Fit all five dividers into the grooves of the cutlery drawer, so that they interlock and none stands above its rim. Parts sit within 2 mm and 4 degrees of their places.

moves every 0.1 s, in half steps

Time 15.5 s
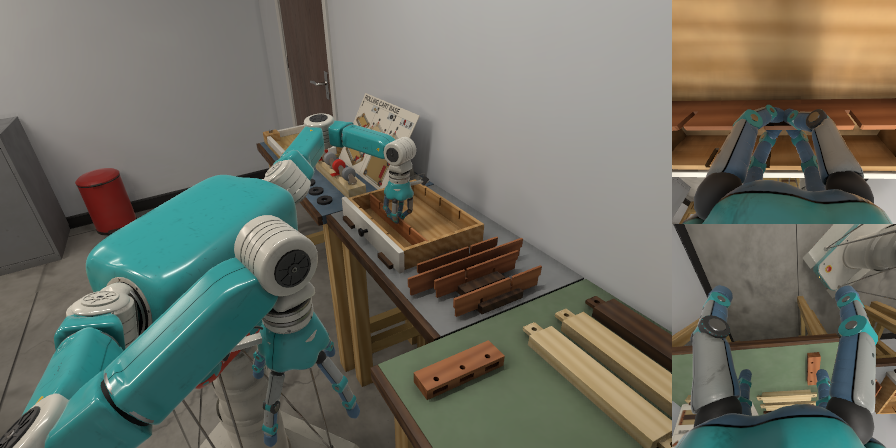C530 R477612343500600500547500588126t500427623i572500623m500572623r428500623e422591311 L531660532495600500592505460005t500507622i508500623m500489622r490500623e477602577

Lt499472477i461499457m498540457r541499457
Lt499472478i461499457m498540457r541499457
Lt499477483i466499468m498536468r536499468
Lt500490494i484499490m499516490r517499490
L498500501t500501500i501500500m500499500r499500500
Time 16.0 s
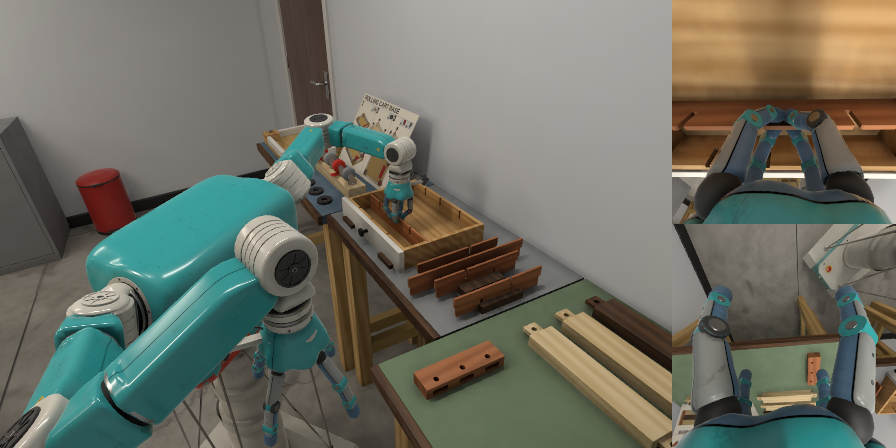C530 R477612343500600500547500588126t500427623i572500623m500572623r428500623e422591311 L531660532495600500592505460006t500508623i508500623m500489623r489500623e477602577

L498498501t500502500i502500500m500498500r498500500
Lt500503500i503500500m500497500r497500500
L498496499t500503500i504500500m500497500r497500500
L498492499t500512500i513500500m500489500r489500500
L500482500t500517499i516500500m500485500r486500499
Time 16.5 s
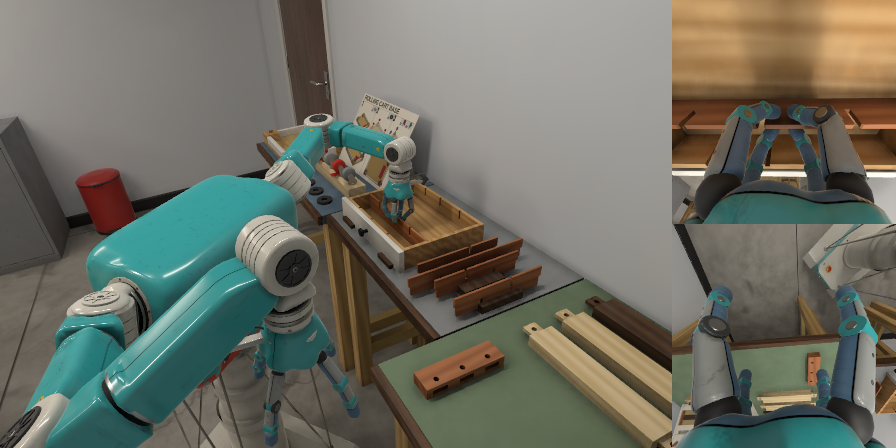C530 R477612343500600500547500588126t500427623i572500623m500572623r428500623e422591311 L531660532495600500592505460023t500517623i517500623m500481623r481500623e477602577

L499472502t500512500i511500500m500491500r491500500e500508500
L500458500t500504500m500497500r496500500e500508500
L501446498
L506444487500494500500
L517450469500484500500
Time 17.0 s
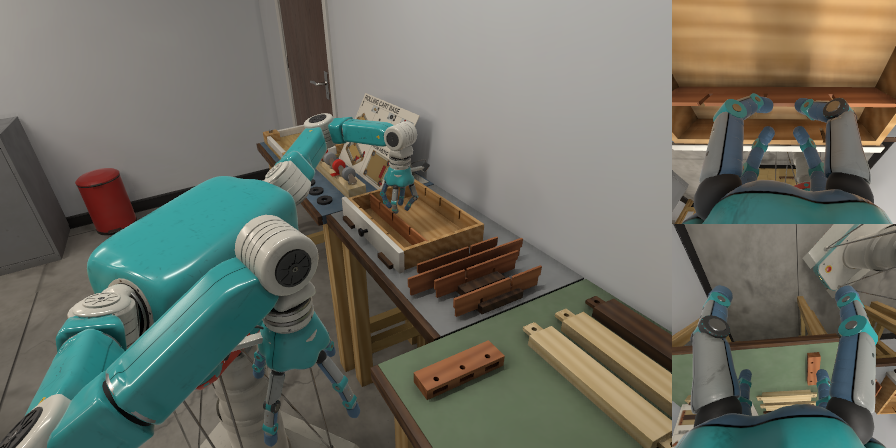C530 R477612343500600500547500588126t500427623i572500623m500572623r428500623e422591311 L532648530495600499593504463037t500525623i525500623m500475623r475500623e478602577

L528464450500472500500
L537478433501464498500
L546488415501454498500
L554494399501444498500
L558496392501440498500
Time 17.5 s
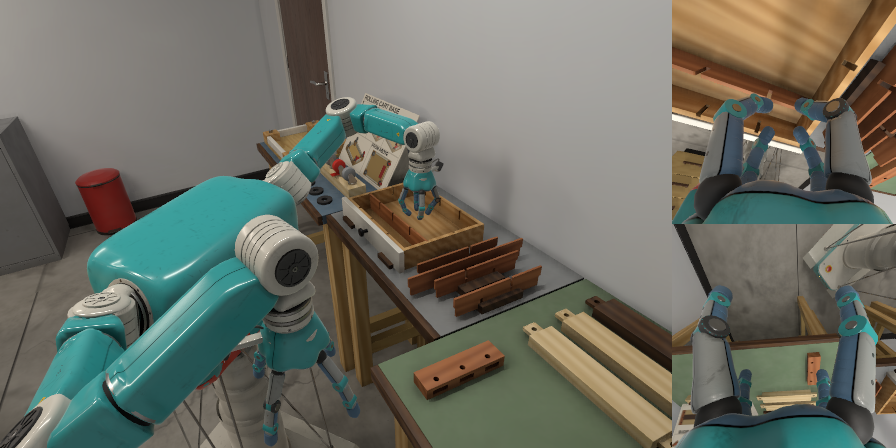C530 R477612343500600500547500588126t500427623i572500623m500572623r428500623e422591311 L545644508496600499600504505037t500525623i525500623m500475623r475500623e497589566

L559496390501440498500e582442410
L557496391501440498500e574446402
L557496391501440496500e568458396
L557500391501440498500e562472393
L559498390501440498500e556480387
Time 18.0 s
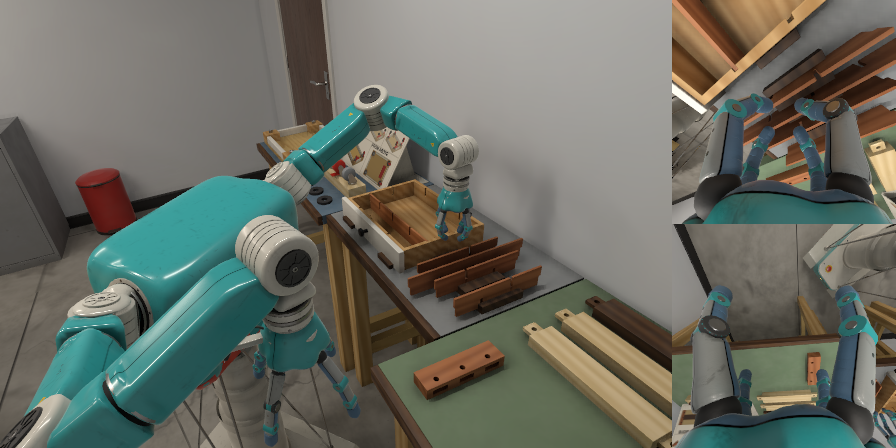C530 R477612343500600500547500588126t500427623i572500623m500572623r428500623e422591311 L561644478498600499582502558037t500525623i525500623m500475623r475500623e518577538

L559494390501440498500e547488380
L557494391501442496500
L551496404501448498500
L542496420501458498500
L532496442501468498500
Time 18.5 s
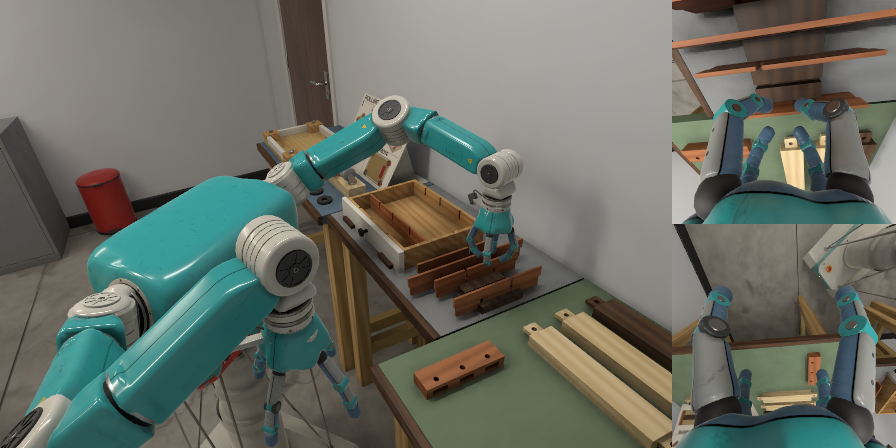C530 R477612343500600500547500588126t500427623i572500623m500572623r428500623e422591311 L575644453500600500549500587037t500525623i525500623m500475623r475500623e528577507

L521498460501476498500
L512498478
L504498495500496500500
hold
hold
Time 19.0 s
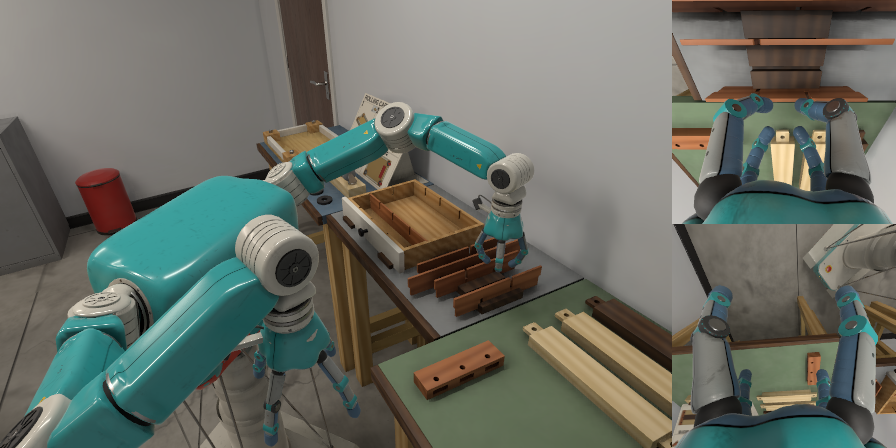C530 R477612343500600500547500588126t500427623i572500623m500572623r428500623e422591311 L578644448500600500538500592037t500525623i525500623m500475623r475500623e529579500

L498496501
hold
L499512502t500495500i496500500m500504500r505500500
L502544501
L502564501t500495500i496500500m500504500r505500500
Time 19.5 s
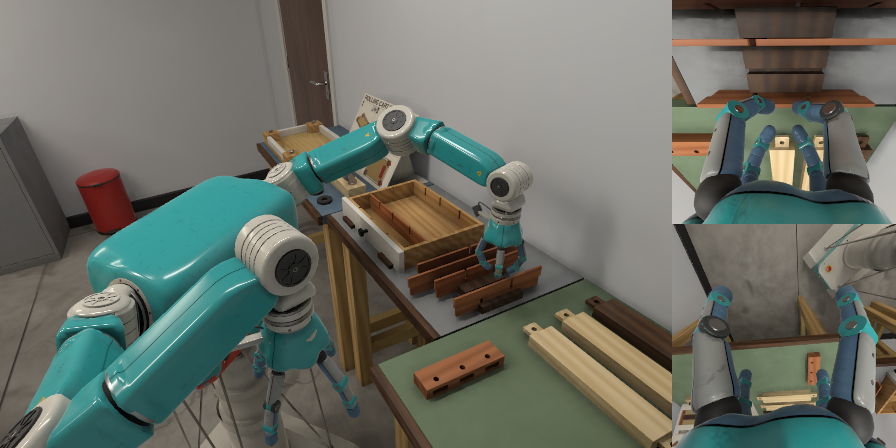C530 R477612343500600500547500588126t500427623i572500623m500572623r428500623e422591311 L578651448500600500538500592029t500521623i522500623m500478623r479500623e530581500

L502562501t500495500i496500500m500504500r505500500
L500546500t500496500i496500500m500504500r505500500
L500528500t500495500i496500500m500505500r505500500
L500514500t500495500i496500500m500505500r505500500
Lt500495500i495500500m500505500r505500500
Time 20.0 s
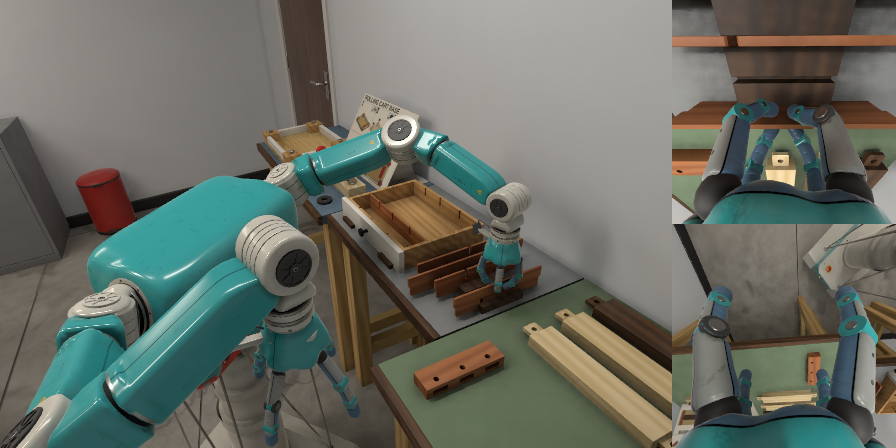C530 R477612343500600500547500588126t500427623i572500623m500572623r428500623e422591311 L579661448500600500538500592016t500513623i517500623m500484623r485500623e532587499

Lt500495500i495500500m500505500r506500500
L498496501t500495500i495500500m500505500r506500500
Lt500501500i495500500m500505500r501500499
Li495500500m500501500
L498494501t500499499i498500500m500502499r503500499
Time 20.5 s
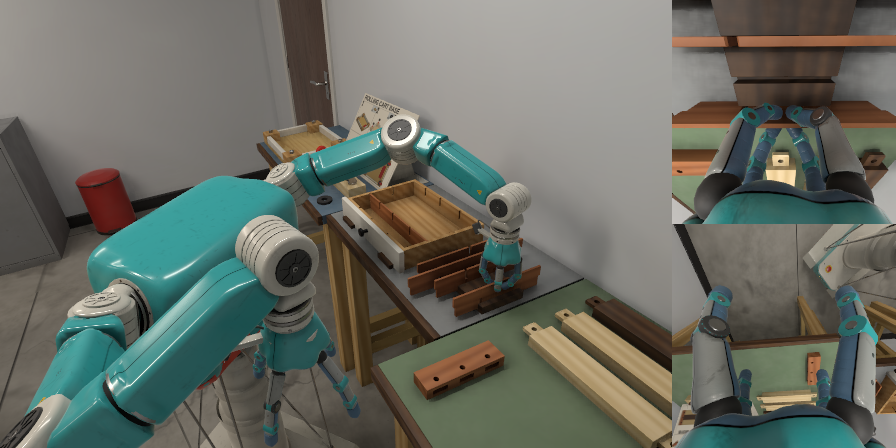C530 R477612343500600500547500588126t500427623i572500623m500572623r428500623e422591311 L579661448500600500538500592012t500512624i511500624m500487624r487500624e532586499

L499488502t500485492i484500490m500518489r520500489
L500474500t500474483i469500474m500533474r535500473
L498456499t500468473i461500458m500540458r542500457
L498440501i462500460m500539459
L498426501
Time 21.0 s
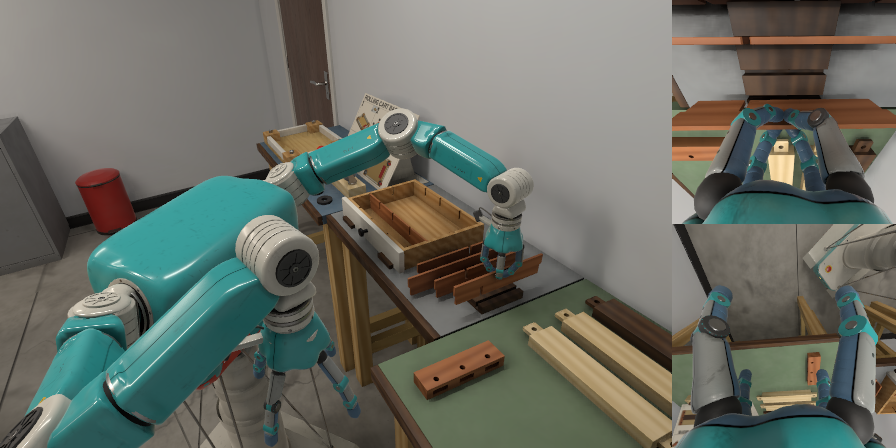C530 R477612343500600500547500588126t500427623i572500623m500572623r428500623e422591311 L579650448500600500538500592005t500508622i509500622m500490622r490500623e530583499

L495426509t500471475
L490438522
L483456541
L475470562
L466482580e476472582
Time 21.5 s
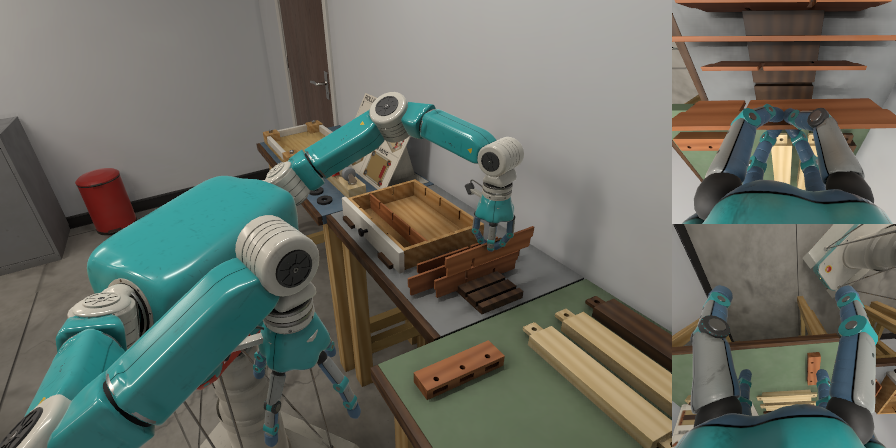C530 R477612343500600500547500588126t500427623i572500623m500572623r428500623e422591311 L575638456500600500538500592005t500508622i509500622m500490622r491500623e527575509

L461492597
L457496606
L456498610
L455498612
L455496612
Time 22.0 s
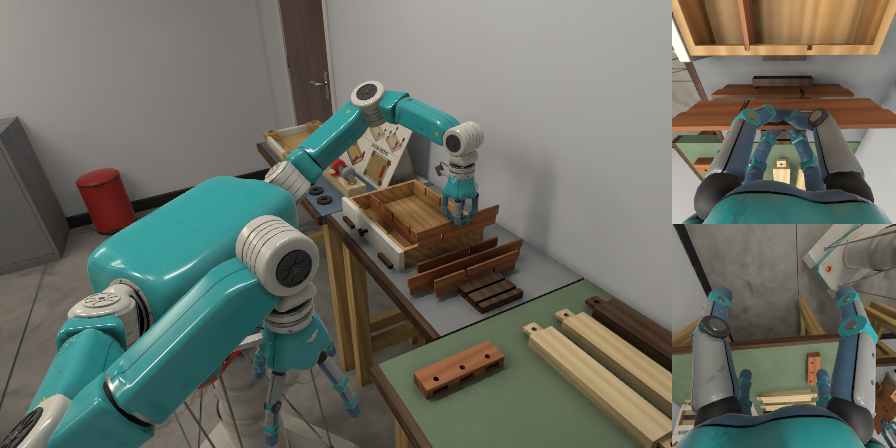C530 R477612343500600500547500588126t500427623i572500623m500572623r428500623e422591311 L563638487500600500538500592005t500508622i509500622m500490622r491500623e516574538

L455498612
L455500612
L460504603
L464506586
L471508569
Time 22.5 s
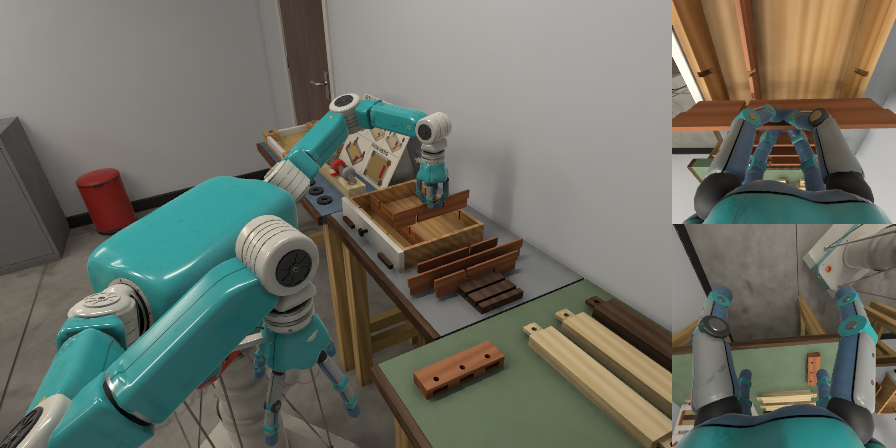C530 R477612343500600500547500588126t500427623i572500623m500572623r428500623e422591311 L552640514500600500538500592005t500508622i509500622m500490622r491500623e500586563

L480506551
L487502534
hold
L497496503
hold
hold
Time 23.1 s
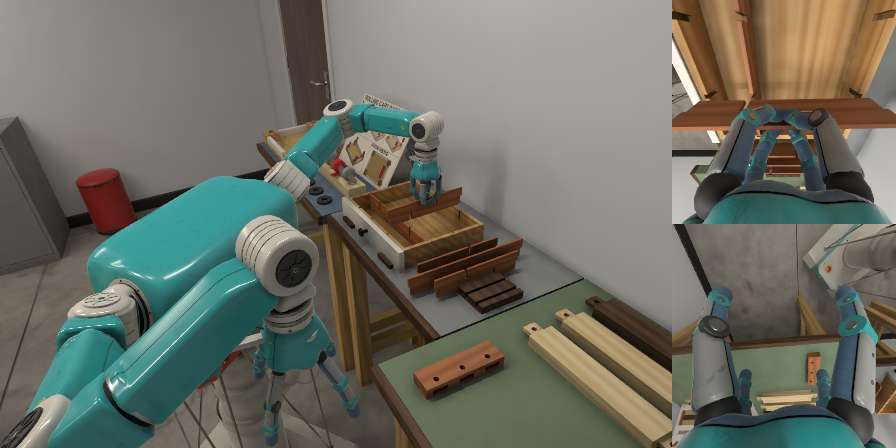C530 R477612343500600500547500588126t500427623i572500623m500572623r428500623e422591311 L550641520500600500538500592005t500508622i509500622m500490622r491500623e495591568

L499508502496502499500
L499518502492504498500
L499520502
L500516500496502499500
L500512500t500472476i462500459r540500458
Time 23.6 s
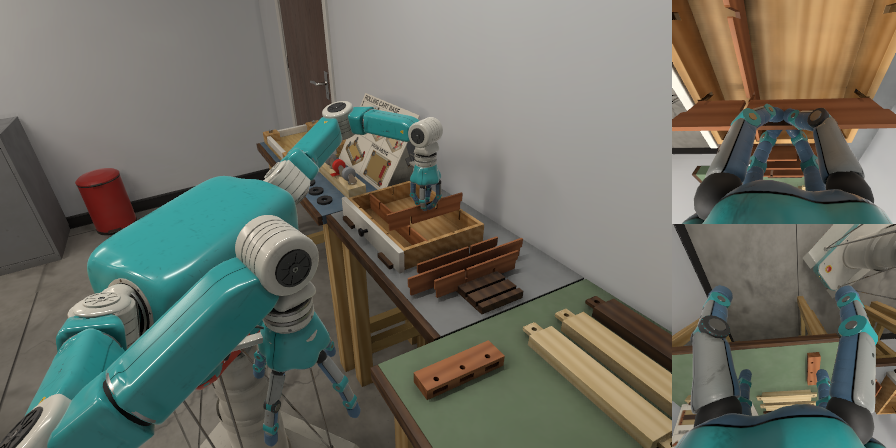C530 R477612343500600500547500588126t500427623i572500623m500572623r428500623e422591311 L550645520501600496540503592005t500508622i509500622m500490622r491500623e494592569

L500508500
L498502499
L496498499
L494496498
L494496498
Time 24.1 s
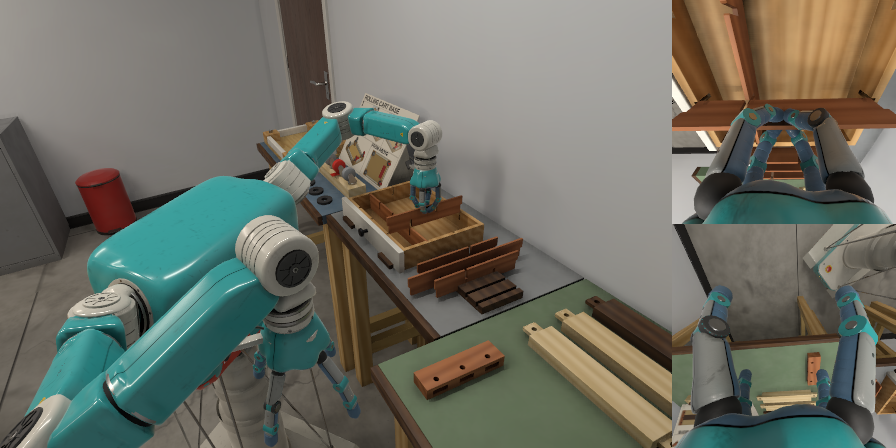C530 R477612343500600500547500588126t500427623i572500623m500572623r428500623e422591311 L550647520501600496540504591005t500508622i509500622m500490622r491500623e493592569

L496498499
hold
L499500502
L501502502
L501508502
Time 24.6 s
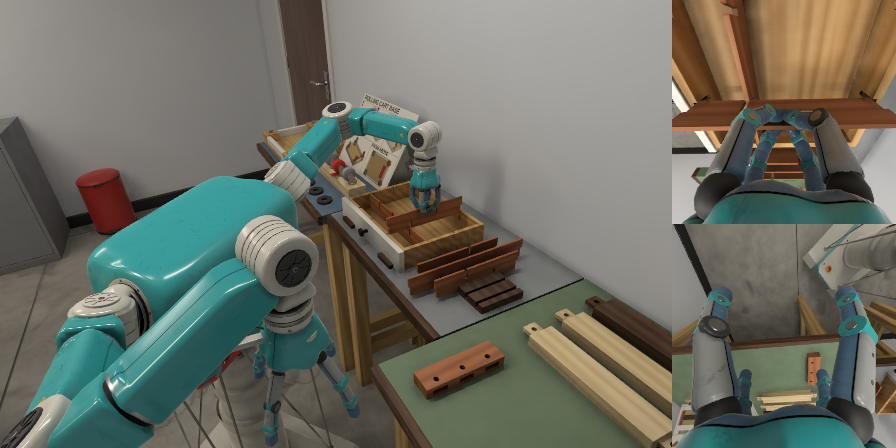C530 R477612343500600500547500588126t500427623i572500623m500572623r428500623e422591311 L550648520501600496541504591005t500508622i509500622m500490622r491500623e493592569

L498516501
L496520501
L497520503
L499512504
hold
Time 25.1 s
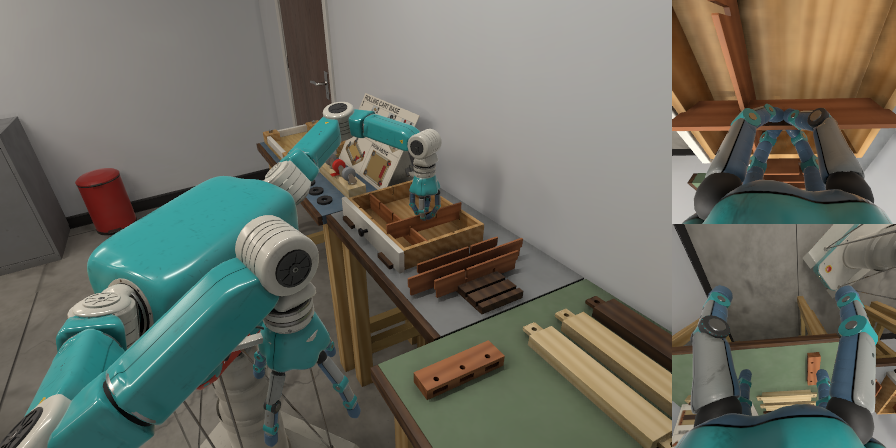C530 R477612343500600500547500588126t500427623i572500623m500572623r428500623e422591311 L549653521501600496541504591005t500508622i509500622m500490622r491500623e493593569

L501498498
L501498496
L499498496
L499498496
hold
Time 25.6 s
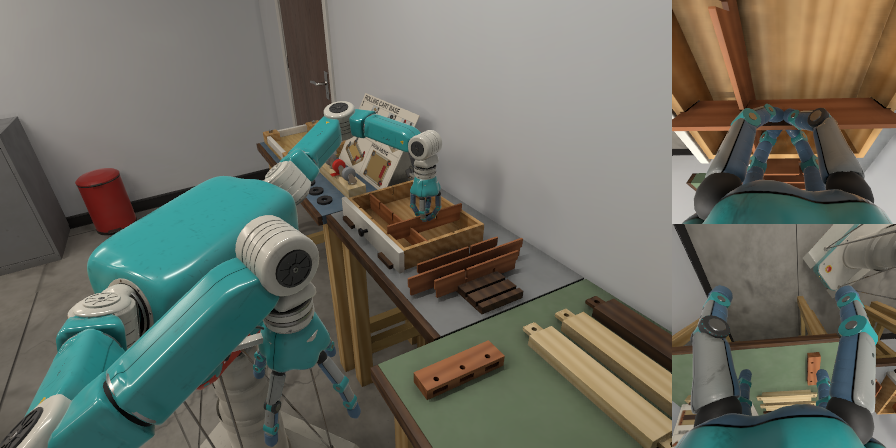C530 R477612343500600500547500588126t500427623i572500623m500572623r428500623e422591311 L550654520501600496540503591005t500508622i509500622m500490622r491500623e494592568

L497498497
L496498499
L495498503
L496498505t500472477i462500458m499540458
L500498506
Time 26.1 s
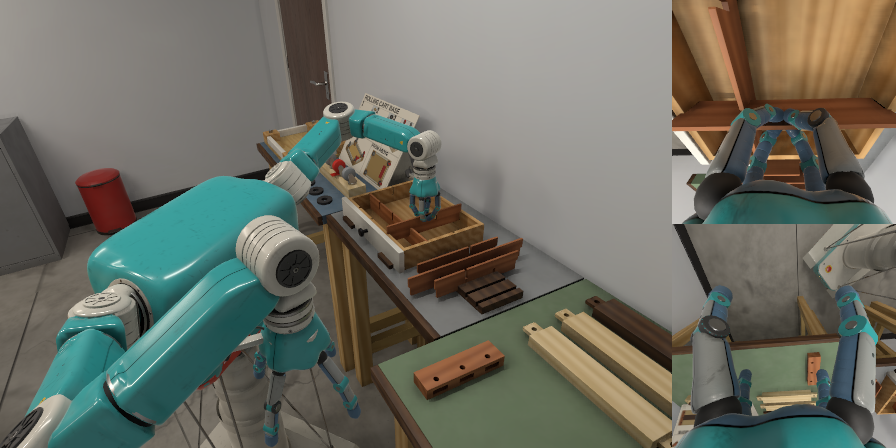C530 R477612343500600500547500588126t500427623i572500623m500572623r428500623e422591311 L549654520501600495540504591005t500508622i509500622m500490622r491500623e493593569

L503500505
hold
L499502502
L498504499
hold
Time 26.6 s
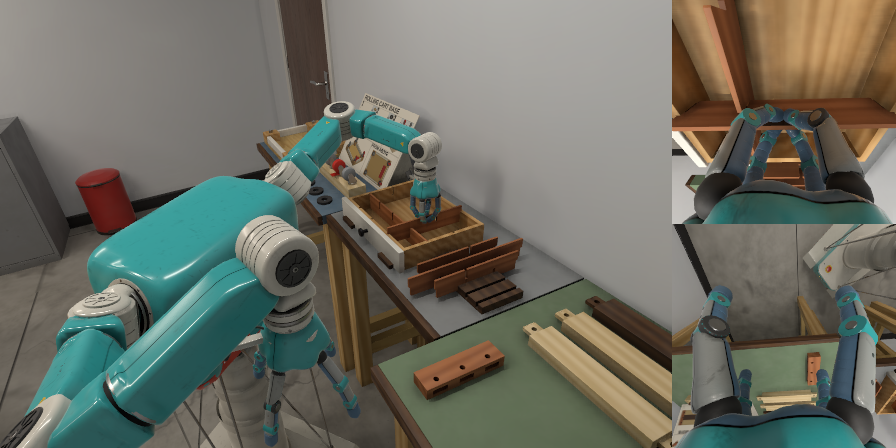C530 R477612343500600500547500588126t500427623i572500623m500572623r428500623e422591311 L550655520501600496540504591005t500508622i509500622m500490622r491500623e494592569

hold
hold
L498498499
L500502500
L499506502
L499508502
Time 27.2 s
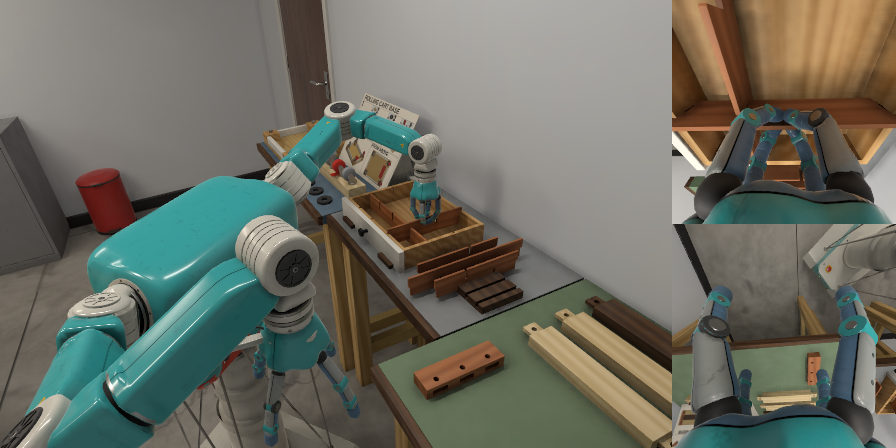C530 R477612343500600500547500588126t500427623i572500623m500572623r428500623e422591311 L550657520501600496540504591005t500508622i509500622m500490622r491500623e494592568

L498508501
L498508501
L498508501
L499508502
L499508502t500473478i462499457r540499458
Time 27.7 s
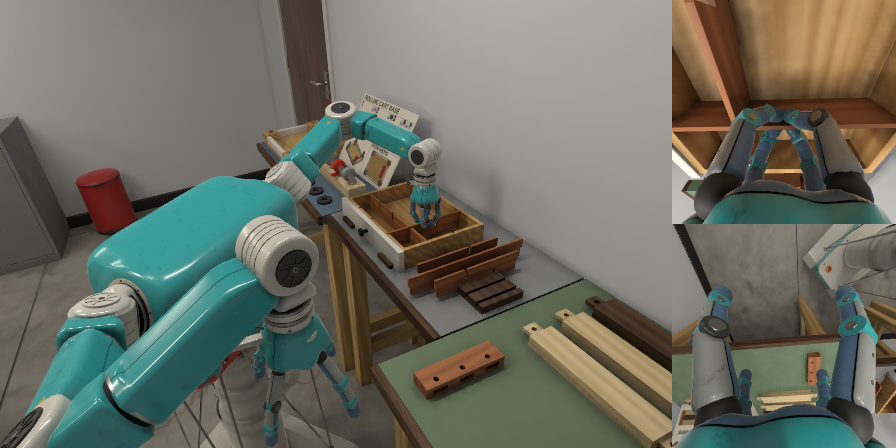C530 R477612343500600500547500588126t500427623i572500623m500572623r428500623e422591311 L550660520501600495540504591005t500508622i509500622m500490622r491500623e494592568

L500506500
L498502499
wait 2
Lt500484490i474499480m499527480r527499481
L498498501t500498499i497500499m500503499r503500499
Lt500501500i501500500m500499500r499500500
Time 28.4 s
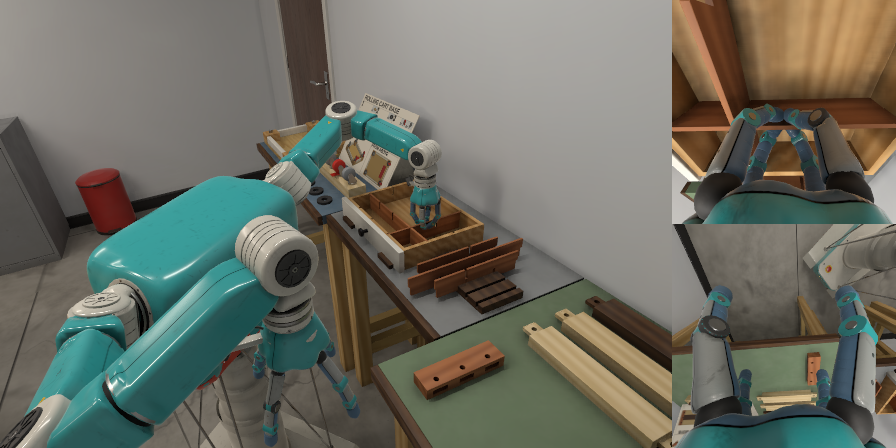C530 R477612343500600500547500588126t500427623i572500623m500572623r428500623e422591311 L550660520501600496540503591007t500509623i510500622m500489623r490500624e495592568

L499496502t500502500i503500500m500497500r498500500
L499496502t500503499i504500499m500497499r497500499
L500492500t500507499i508500500m500494499r493500499
L498480499t500514500i514500501m500487500r486500499
L498468499i511500501
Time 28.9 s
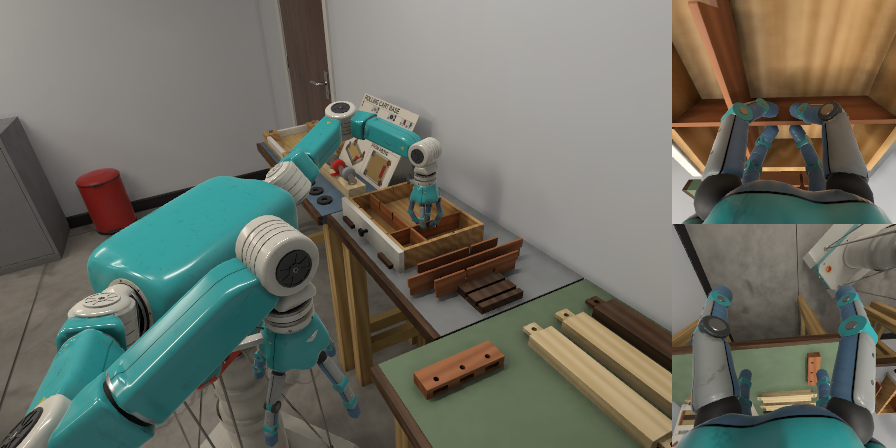C530 R477612343500600500547500588126t500427623i572500623m500572623r428500623e422591311 L550659520501600496540504591023t500518622i518500622m500482622r482500623e494592568

L498456499t500507501m500493501r493500501
L501446498
L504446485
L511452468500498500500
L519464447502498501500
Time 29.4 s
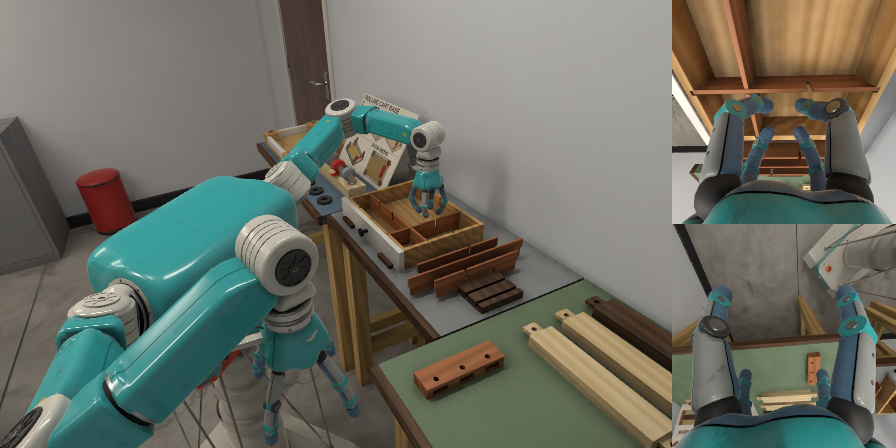C530 R477612343500600500547500588126t500427623i572500623m500572623r428500623e422591311 L552646515501600496540503592037t500525623i525500623m500475623r475500624e496590567

L526476428
L533486408504498501500
L538494396
L535498402502498501500
L530498421502498501500
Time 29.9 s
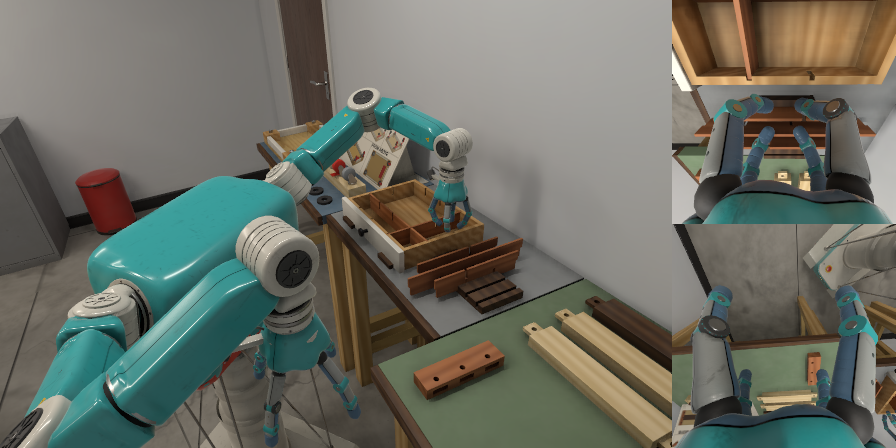C530 R477612343500600500547500588126t500427623i572500623m500572623r428500623e422591311 L561644490500600499538501592037t500525623i525500623m500475623r475500624e513580547

L522496442
L513496460500498500500
L506494479
hold
hold
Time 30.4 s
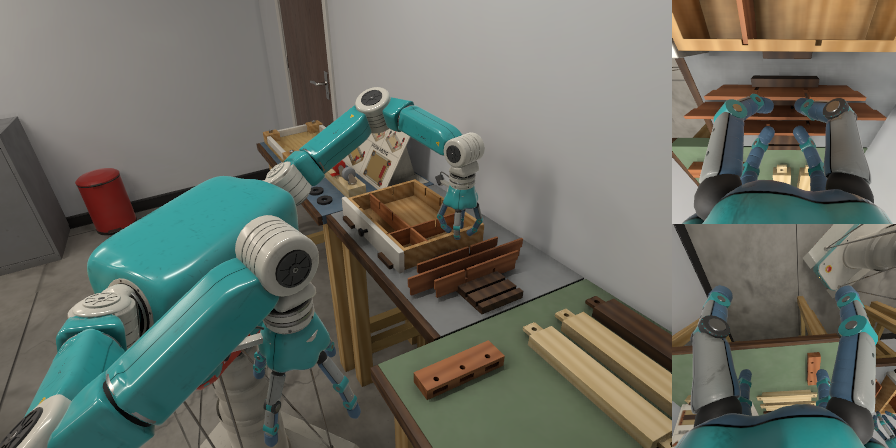C530 R477612343500600500547500588126t500427623i572500623m500572623r428500623e422591311 L564644483500600499537501593037t500525623i525500623m500475623r475500624e518578538

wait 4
L499496502
hold
hold
hold
L498530501t500495500i496500500m500505500r506500500
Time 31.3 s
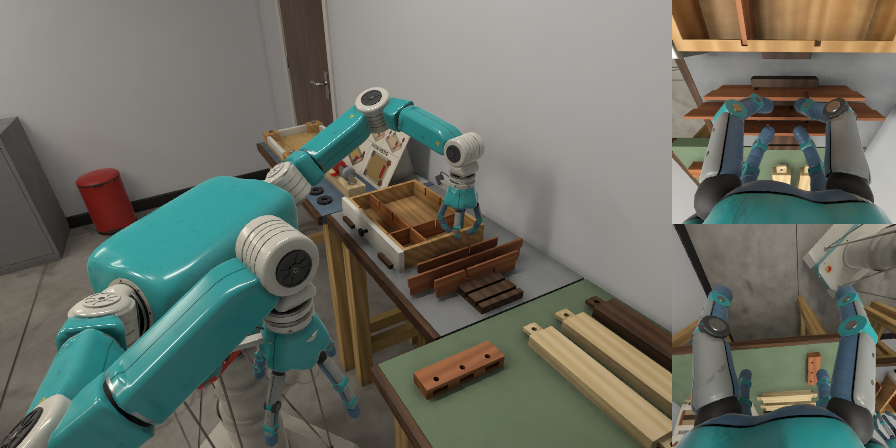C530 R477612343500600500547500588126t500427623i572500623m500572623r428500623e422591311 L564644483500600499537501593037t500525623i524500623m500475623r475500624e518578538

L498562501501502498500
L498568501t500495500i496500500m500506499r506500499
L498554499t500495500i496500500m500506499r506500499
L498536499500500500500t500495500i496500500m500505500r506500500
L499522502t500495500i496500500m500504500
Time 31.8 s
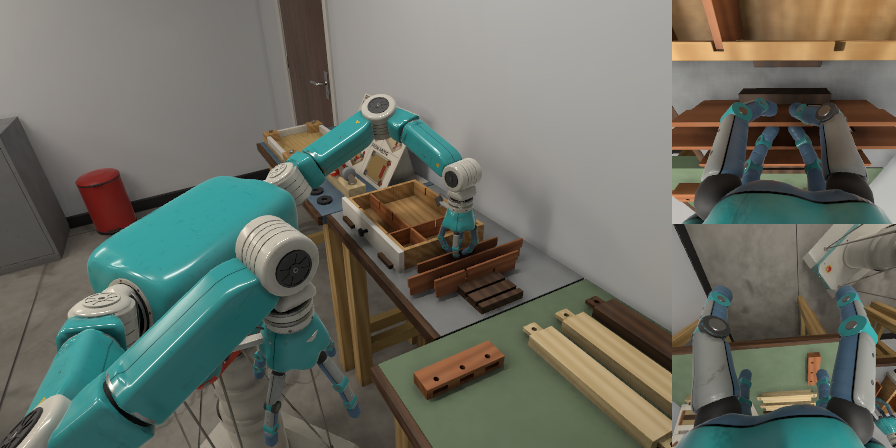C530 R477612343500600500547500588126t500427623i572500623m500572623r428500623e422591311 L564660483500600500538500592020t500516623i518500623m500483623r484500623e521583537

L499508502t500495500i496500500m500504500r505500500
Lt500495500i495500500m500505500r506500500
Lt500495500i495500500m500505500r506500500
Lt500497500i495500500m500505500r501500499
Lt500501500i495500500m500505500r500500499
Li495500500m500500499
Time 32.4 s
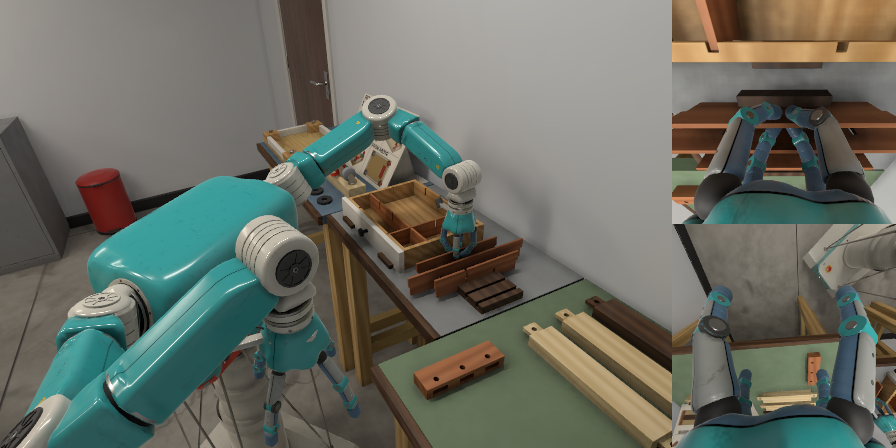C530 R477612343500600500547500588126t500427623i572500623m500572623r428500623e422591311 L564661483500600500538500592011t500512624i512500624m500488624r487500624e522583537

L500490500t500491496i491500495m500510494r512500494
L500480500t500478487i474500481m500527480r529500480
L500462500t500470476i463500463m500539463r539500463
L499444502t500469473i462500460m500540459r541500458
L497430503t500471474
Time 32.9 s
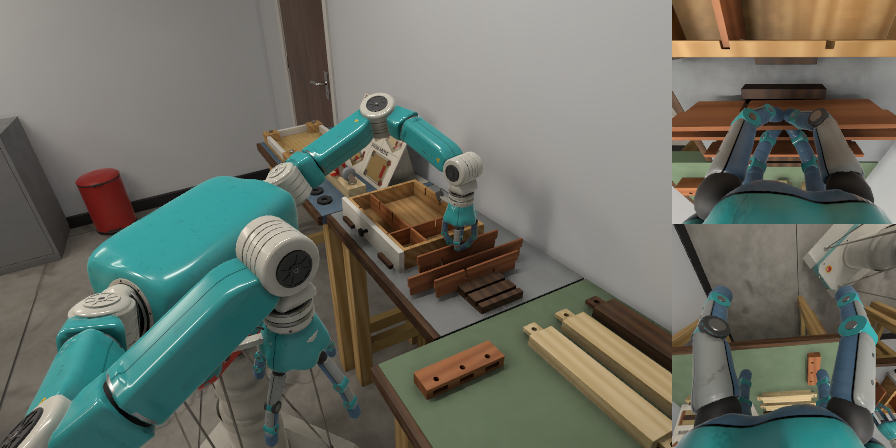C530 R477612343500600500547500588126t500427623i572500623m500572623r428500623e422591311 L564656483500600500538500592005t500508622i509500622m500490622r490500622e520582538

L497424503t500471475
L494432515r540500459
L485446531
L477464554
L470478573
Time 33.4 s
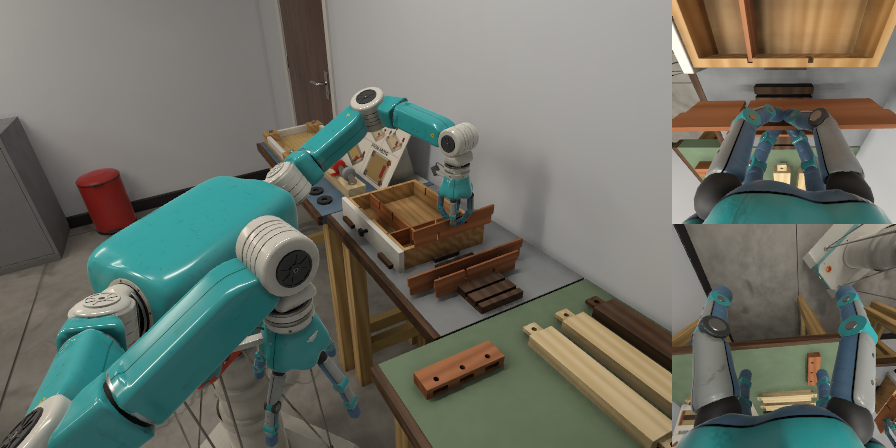C530 R477612343500600500547500588126t500427623i572500623m500572623r428500623e422591311 L561639490500600500538500593005t500508622i509500622m500490622r490500622e514579545

L463488589
L459494605
L456496610
L454496610
L456500610
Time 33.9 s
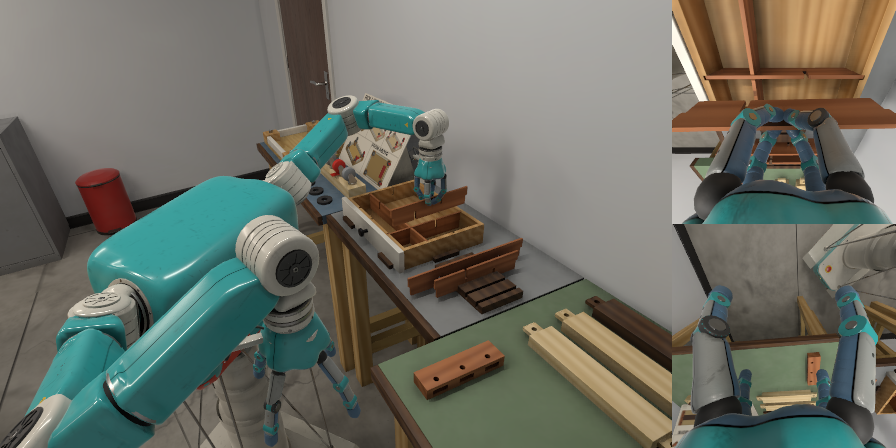C530 R477612343500600500547500588126t500427623i572500623m500572623r428500623e422591311 L550638517501600499538500593005t500508622i509500622m500490622r490500622e496589566

L456504608
L462508595e433550542
L468508578e447544529
L476508558
L482506543
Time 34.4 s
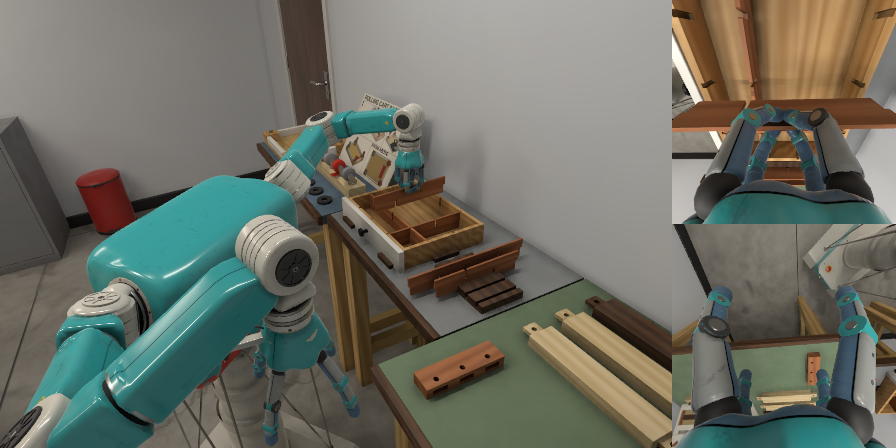C530 R477612343500600500547500588126t500427623i572500623m500572623r428500623e422591311 L541640541500600499538500592005t500508622i509500622m500490622r491500622e479601576

L490502522
Lt500472476i462499460m499540459
L500496500502500501500
hold
L499498502500500500500
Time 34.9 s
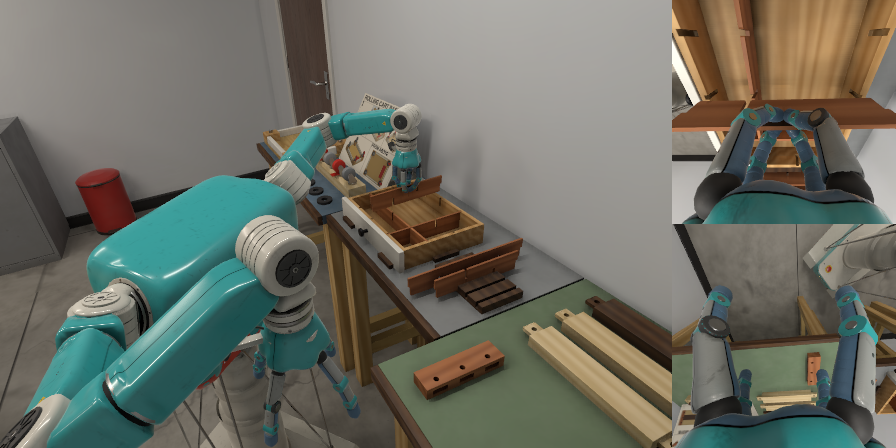C530 R477612343500600500547500588126t500427623i572500623m500572623r428500623e422591311 L540641544500600500538500592005t500508622i509500622m500490622r491500622e477602577

L499506502496502499500
L500516500492504498500
L500520500492502498500
L500518500494502498500
L500512500
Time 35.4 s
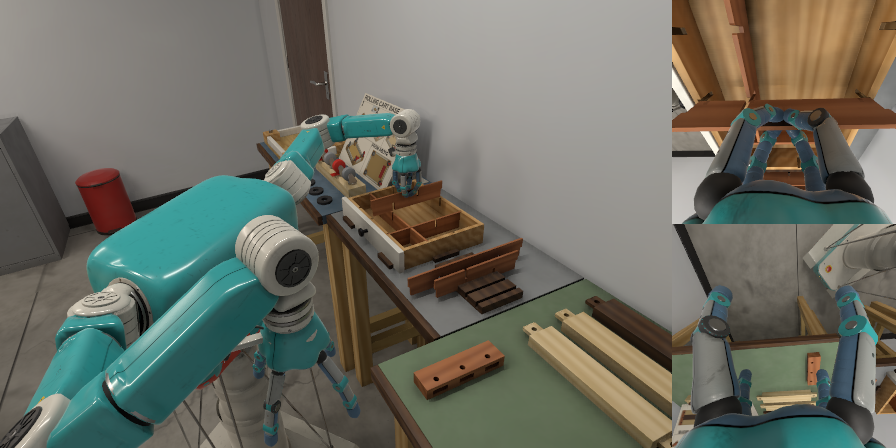C530 R477612343500600500547500588126t500427623i572500623m500572623r428500623e422591311 L540646544501600495540504592005t500508622i509500622m500490622r491500622e475603578

L498506499
L498502499
L496500499t499472477i462499459m499540458r540499459
L494498498
L494498498
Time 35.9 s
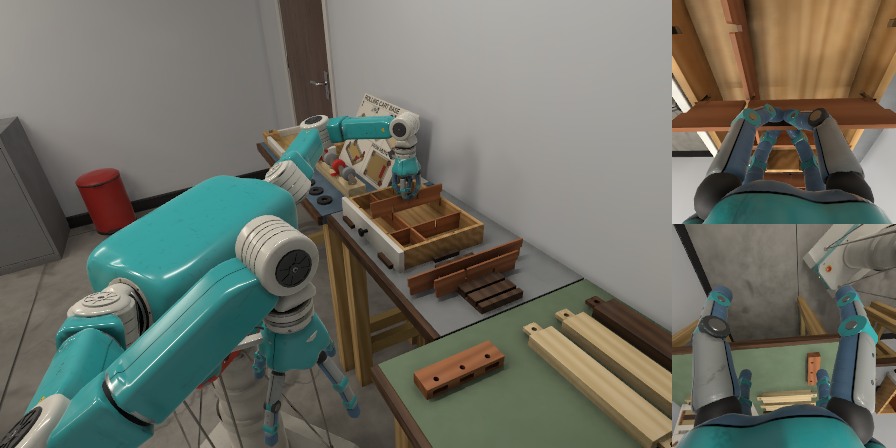C530 R477612343500600500547500588126t500427623i572500623m500572623r428500623e422591311 L540647543501600495540504591005t500508622i509500622m500490622r491500622e475603578

hold
hold
L500500500
L501504502i462499459m499540458r540499459
L499510502i462499459m499540458r540499459e498508501
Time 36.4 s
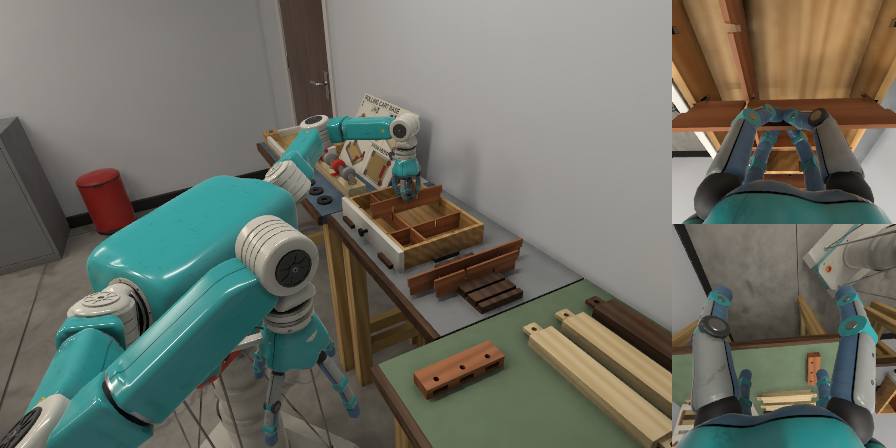C530 R477612343500600500547500588126t500427623i572500623m500572623r428500623e422591311 L540648543501600495540504591005t500508622i509500622m500490622r491500623e475603578

L498516501i462499459m499540458r540499459e498510501
L495518503i462499459m499540458r540499459
L497518503t499473477i462499459m499540458r540499459
L498512501t499473477i462499459m499540458r540499459
L500504500t499473477i462499459m499540458r539499459
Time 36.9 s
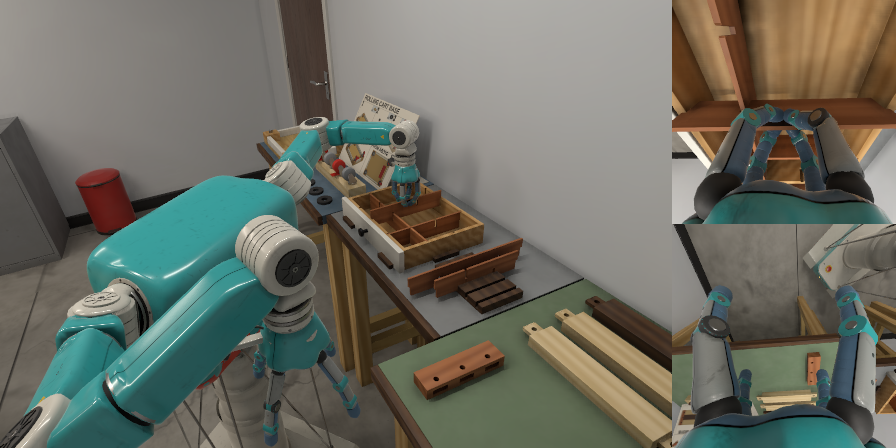C530 R477612343500600500547500588126t500427623i572500623m500572623r428500623e422591311 L539653544501600495540504591005t500508622i509500622m500490622r491500622e474605578

L501500498i462499459m499540458r539499459
L501500496t499473478i462499459m499540458r539498459
L502500494t499473478i462498459m499540458r539498459
L502500494t499473478i462498459m499540458r539498459
Lt499473478i462498459m499540458r540498459
